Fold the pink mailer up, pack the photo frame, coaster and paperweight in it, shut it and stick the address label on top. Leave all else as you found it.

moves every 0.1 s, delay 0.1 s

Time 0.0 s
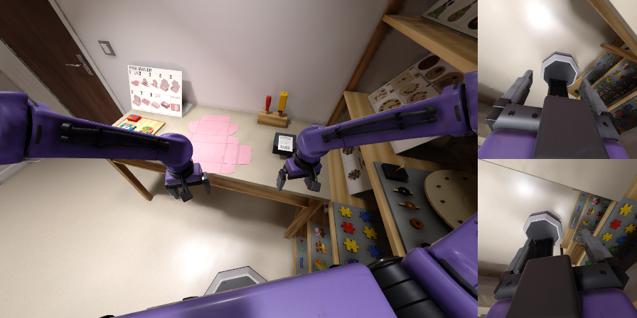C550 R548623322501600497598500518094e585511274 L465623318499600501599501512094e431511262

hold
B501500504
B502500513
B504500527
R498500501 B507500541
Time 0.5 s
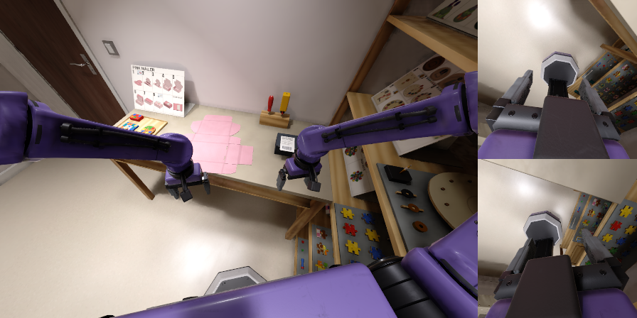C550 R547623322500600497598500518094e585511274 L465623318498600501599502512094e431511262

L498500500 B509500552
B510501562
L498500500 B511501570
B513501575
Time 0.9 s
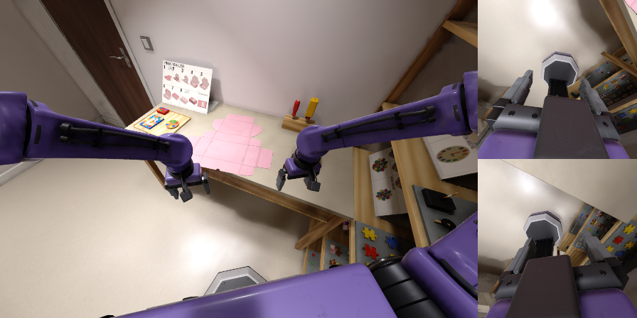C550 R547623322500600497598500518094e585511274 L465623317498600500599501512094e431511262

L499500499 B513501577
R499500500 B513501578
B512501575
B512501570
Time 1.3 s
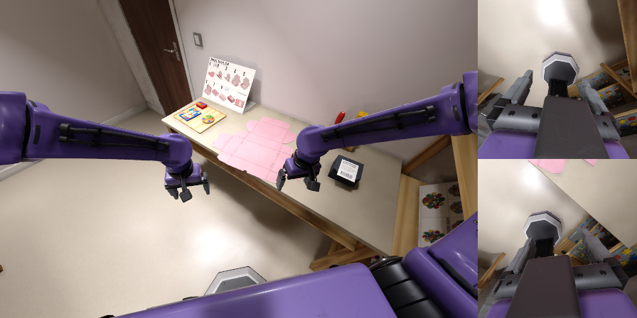C550 R547623322501600497598500518094e585511274 L465623317499600500599501512094e431511261

B511501564
B509501555
B507500543
B505500530
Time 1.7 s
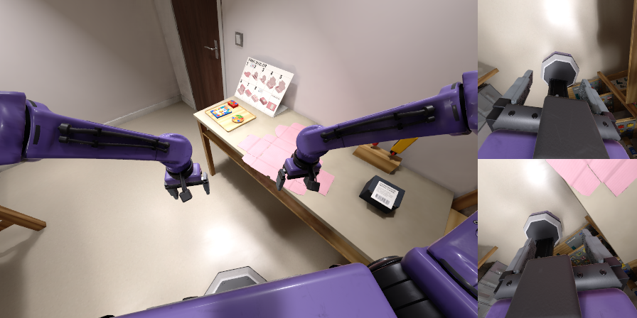C550 R547623322501600497598500518094e586511274 L465623317499600500599501512094e432511261

R502499499 B503500518
L502500500 B504500507
R502500499 B510500500
B522500498
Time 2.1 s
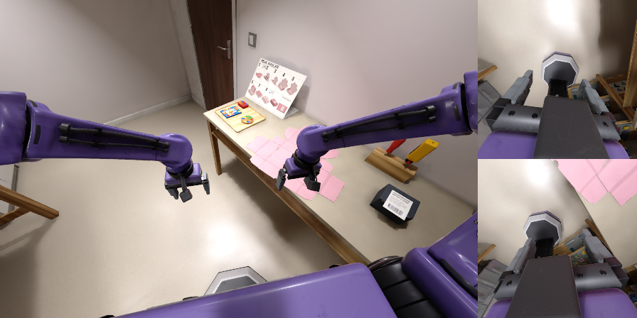C549 R547623322501600497598500518094e585511275 L465623318499600501599501512094e431511263

L500501503 B534500499
B545500499
B554500499
B561500499
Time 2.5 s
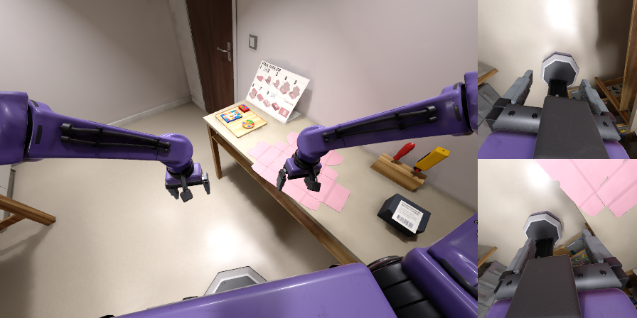C550 R548623322501600497598500518094e585511274 L465623318499600501599501512094e432511262

B565500499
B567500499
B566500499
B563500499
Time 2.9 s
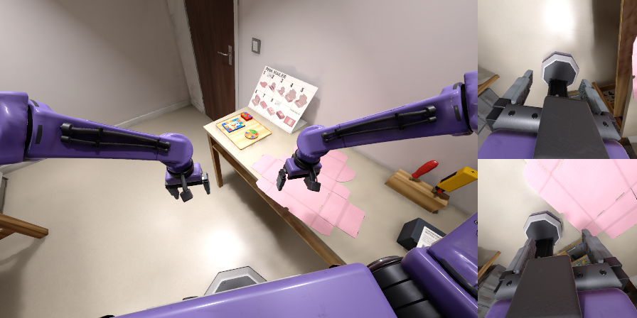C550 R548623322500600497598500518094e585511274 L465623318499600501599501512094e431511262

B557500499
B548500499
B538500499
B526500500
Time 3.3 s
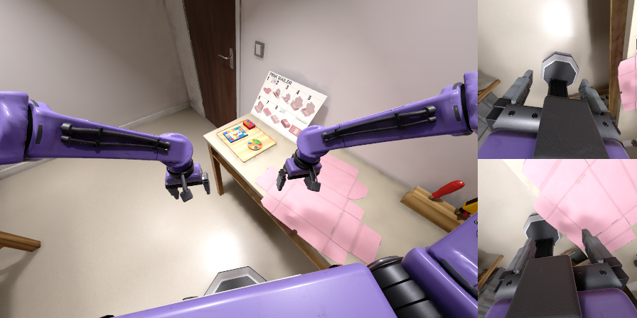C550 R548623321501600496598500518094e586511273 L465623317499600500599501512094e432511261

B514500500
B504500497
B501500490
B502500479
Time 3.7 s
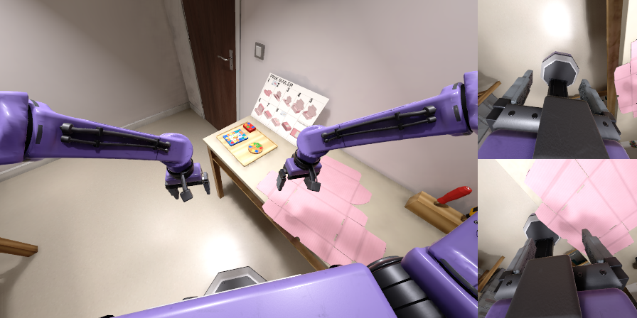C550 R548623322501600497598500518094e586511274 L465623318499600500599501512094e432511262

R501500500 B505500468
L501501503 B507500458
B508500448
R501500500 B509499439
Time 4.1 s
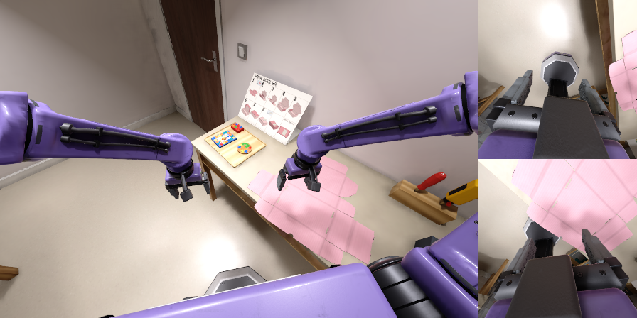C550 R548623321501600497598500518094e586511273 L465623318499600500599501512094e432511262

B510499432
R502499498 L502499499 B511499428
B512499423
B512499420
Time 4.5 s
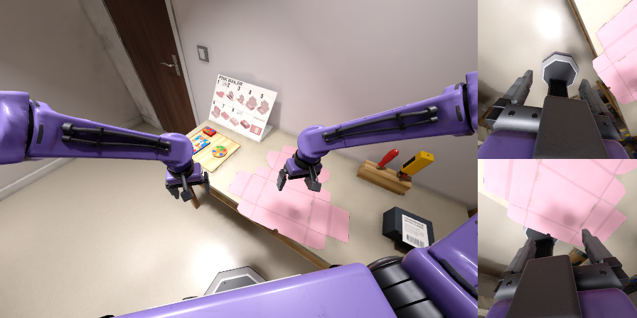C550 R548623321500600497598500518094e586511274 L466623318499600501599501512094e432511262

B513499418
B513499418
B512499419
B511499422
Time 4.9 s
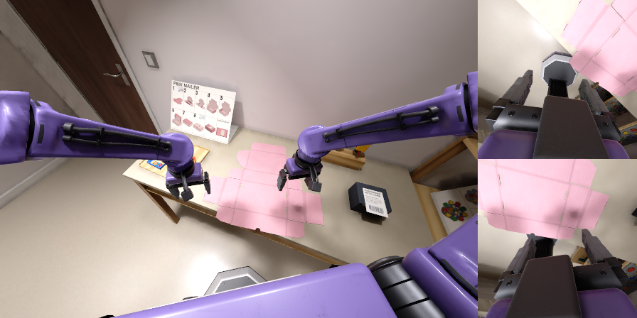C550 R548623321500600497598500518094e586511273 L466623318499600500599501512094e432511262

B511499427
B511499433
B510499440
B508499448
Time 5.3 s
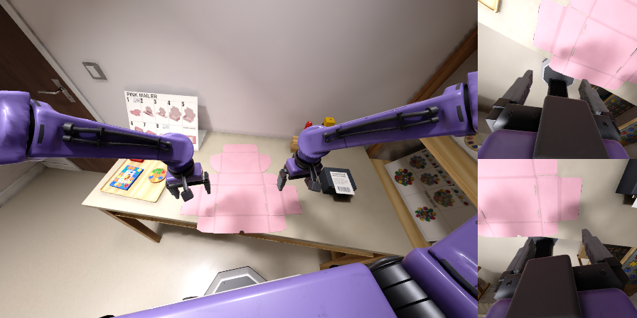C550 R548623321500600497598500518094e586511273 L466623318498600500599501512094e432511262

R499500500 L499500499 B506499457
B505500467
B504500477
B502500488
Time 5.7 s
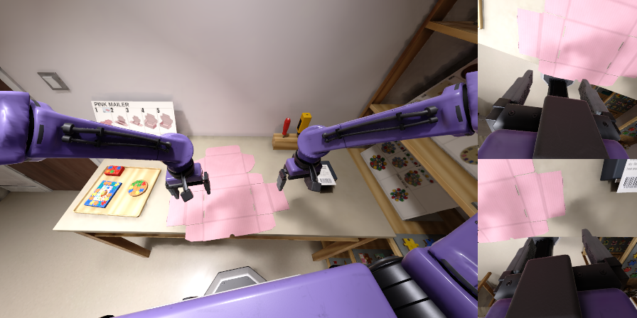C550 R548623321500600497598500518094e585511274 L465623318498600501599502512094e431511262

R498500501 L498500500
hold
hold
hold
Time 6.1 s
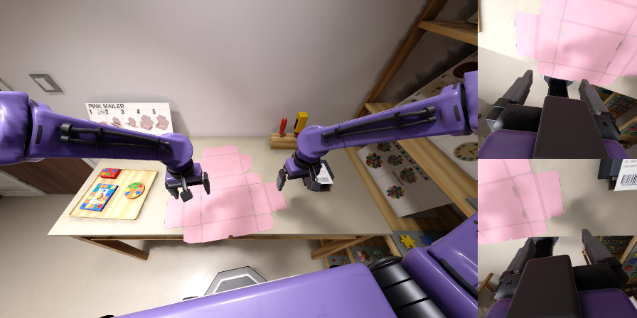C550 R548623322501600497598500518094e585511274 L465623318499600501599501512094e432511262

hold
R499500501500500500496
R495501502 L501500497501504501500
R490502503500500500495 L503500493501507502500
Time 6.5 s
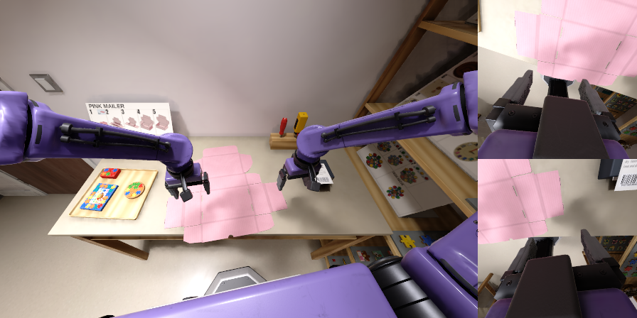C550 R547623322501600497598500518090e585511274 L465623317498600501599502511094e431511262

R486503503 L504500490502510502500
R483504504500500500494 L504500489502512502500
R482505504 L505501489502513503500
R481506505500500500493 L505503488502514503500
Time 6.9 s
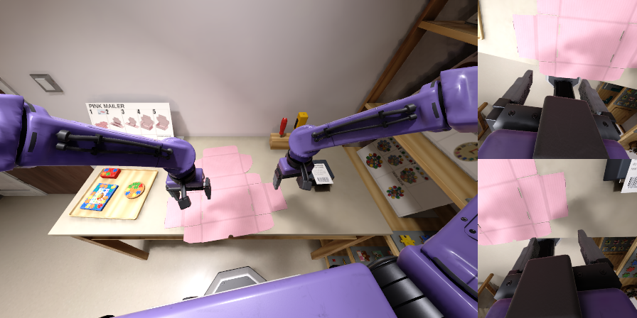C550 R541625323501600497598500518079e580511278 L467623313496600504600505496094e433509259

R481506505 L506504488502515504500
R479507505500500501492 L506504487502516504500
R478508506 L506504486502517504500
R478510506500500500492 L505505486503518504500
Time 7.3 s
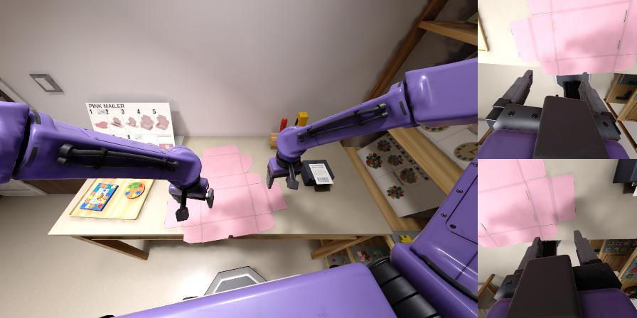C550 R534627325500600496598500518064e574512283 L470625308492599508597510476094e436508257

R478511506 L505506486503519504500
R479512505500500500491 L505507487503519504500
R480512505 L505507487503519504500
R480513505500500501491e486509514 L505508487503520504500
